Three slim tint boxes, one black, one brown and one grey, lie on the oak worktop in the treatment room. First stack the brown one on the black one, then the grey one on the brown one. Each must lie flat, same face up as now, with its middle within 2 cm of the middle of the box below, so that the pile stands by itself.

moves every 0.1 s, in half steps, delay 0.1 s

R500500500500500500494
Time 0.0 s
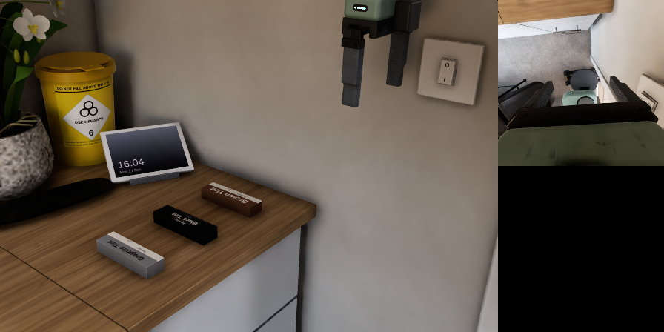C525 R542556430500600499563501577110e603544382

R489514512502500501500
R473534530504500505492
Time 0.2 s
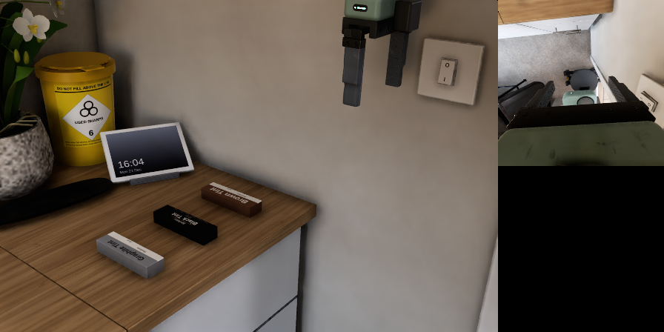C525 R542557430500600500563501577104e603544382

R460552545506500509500
R454560550509500511494
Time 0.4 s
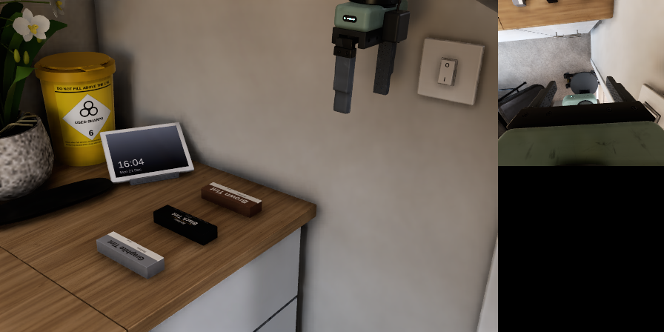C525 R538561434497600501563501577097e602545383

R447564553512500514500
R442566557514500518494
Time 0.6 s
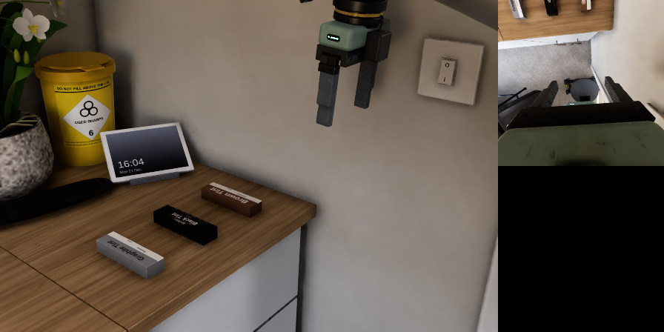C525 R534567438494600504563501577091e602545384

R438566559515500521500
R433568558516500522494
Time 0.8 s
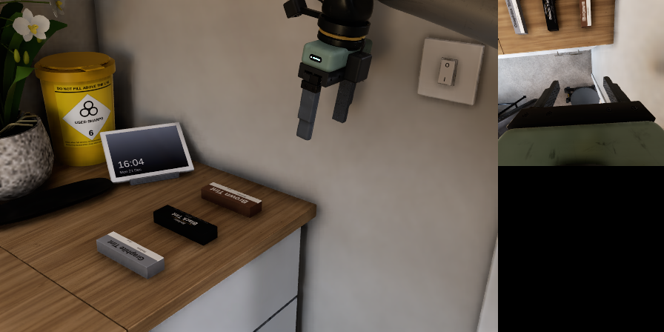C525 R526576446486599510563501578085e601546385

R433566558519500521500
R436564557519500521494
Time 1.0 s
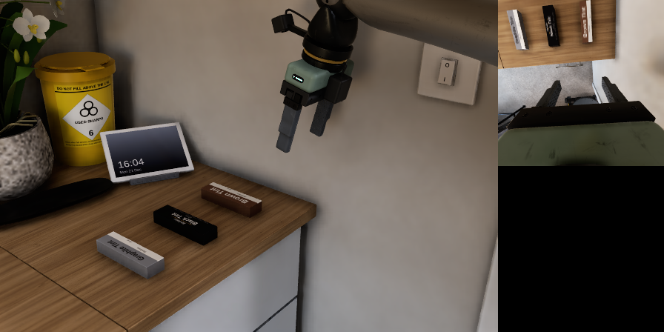C525 R519583452479596516563501578079e600547387

R439564560518500520500
R439564564518500520500
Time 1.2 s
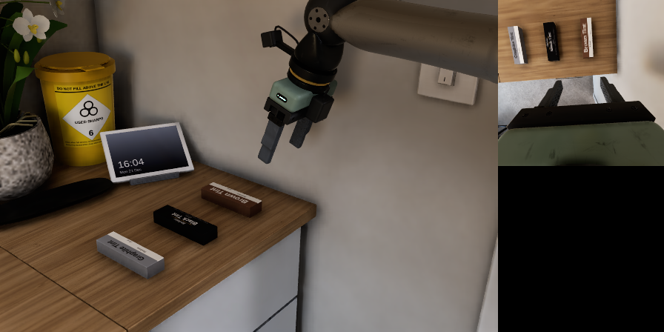C525 R512591458471593522563501578073e598548388

R439564564516500519500
R447564560514500518500
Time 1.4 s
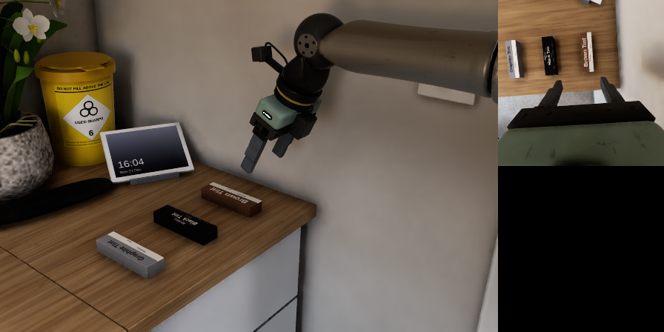C525 R505598465465590527563501578073e596550391

R453560555512500514500
R459550549509500509503
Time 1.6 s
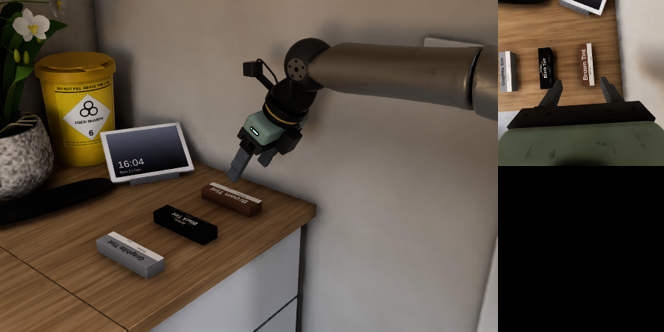C525 R499605472460586531563501578073e593553394

R467540543
R477532535503500502497
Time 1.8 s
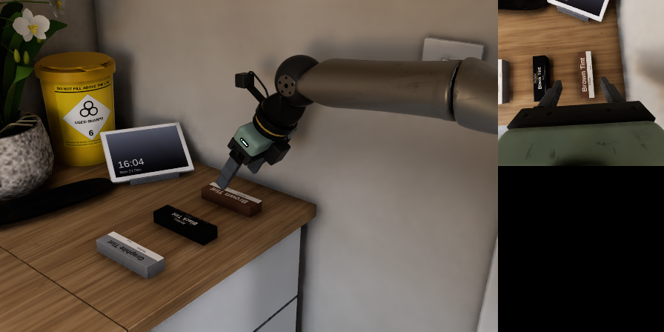C525 R495610477458584533563501578076e589557398

R486520522502500501500
hold
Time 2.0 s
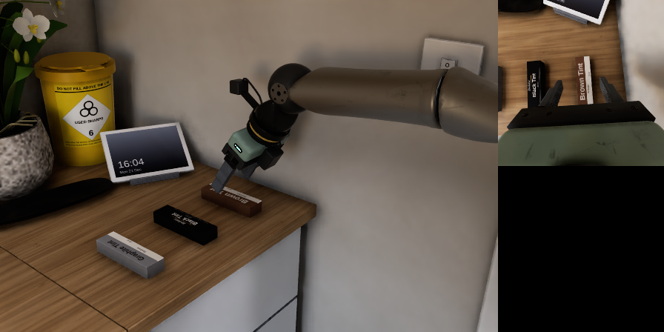C525 R493613480458584534563500578072e586560401

hold
hold
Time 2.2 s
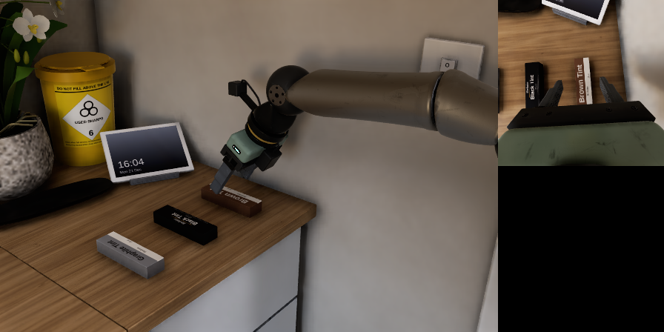C525 R492614481458584534563500578072e586562402

R500500500
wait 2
R495520506
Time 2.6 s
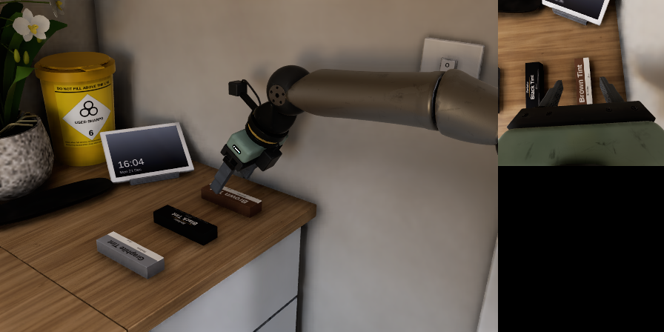C525 R492614481458584534563500578072e586561402

R492538511
R494542508
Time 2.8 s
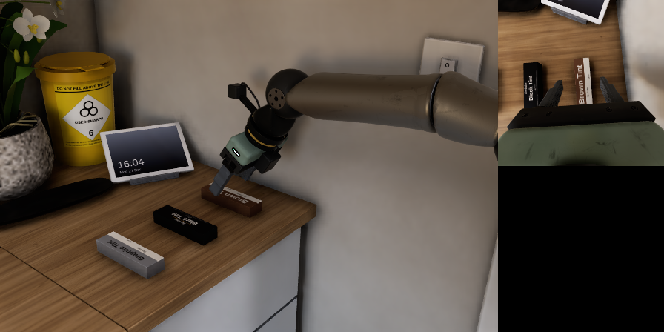C525 R492617481458584534563500578072e585562402

R499530502
R502516501
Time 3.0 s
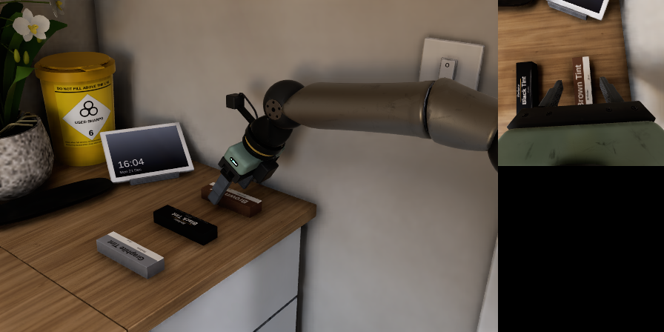C525 R491621482458584534563500578072e584563403

hold
hold
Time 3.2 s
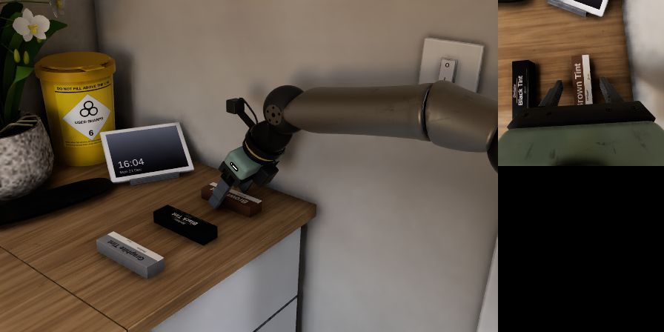C525 R491622482458584534563500578072e584564403

R498500499500500500460
R498500499500500500460
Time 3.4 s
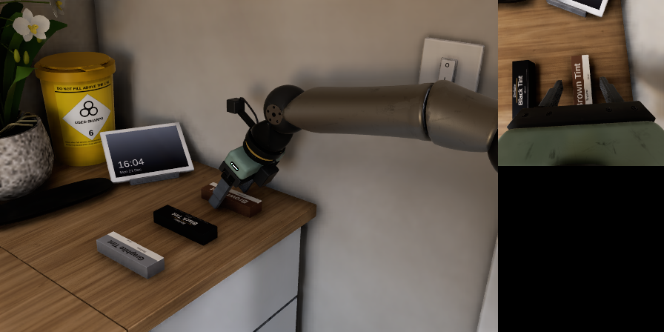C525 R491622482458584534563500578072e584564403

R500500500500500500460
R500500500500500500489
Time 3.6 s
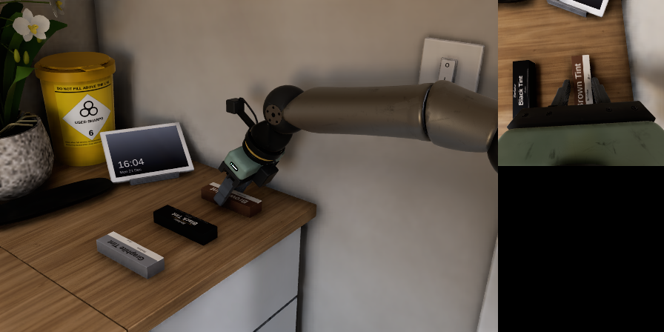C525 R491622482458584534563500578034e584564403

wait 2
R500496500500500500494
R501480498
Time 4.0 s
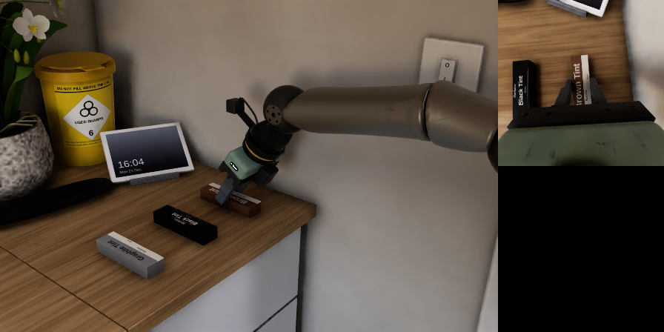C525 R491622482458584534563500578034e584564403

R500462497
R500452497
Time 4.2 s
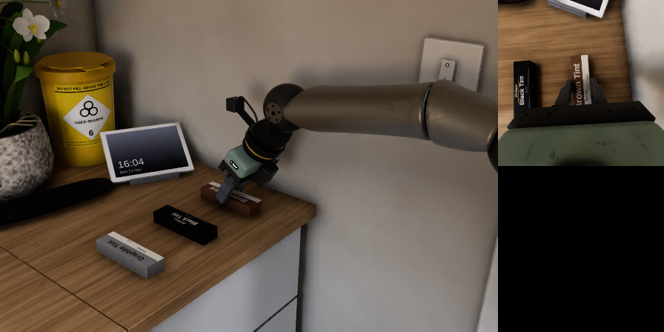C525 R491620482458584534563500578033e584563403

R500456500
R502472501
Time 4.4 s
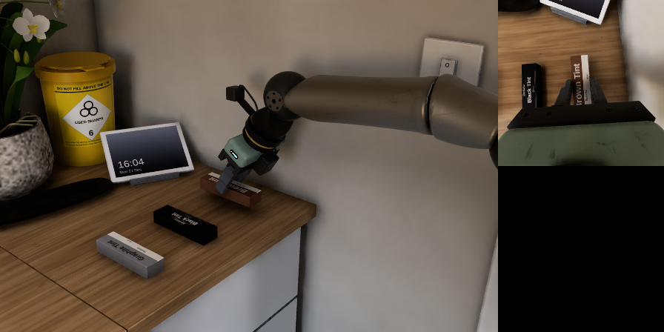C525 R491615482458584534563500578033e585563403

hold
hold
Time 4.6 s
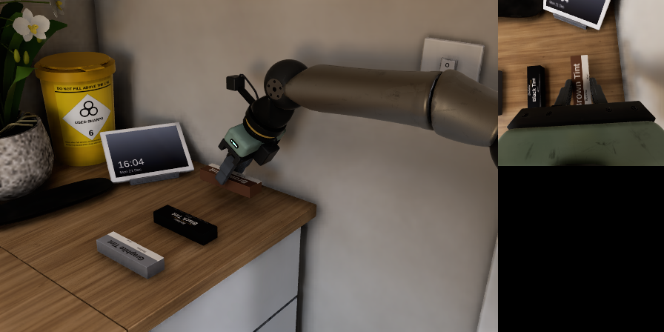C525 R492611482458584534563500578033e585563403

hold
R482500477
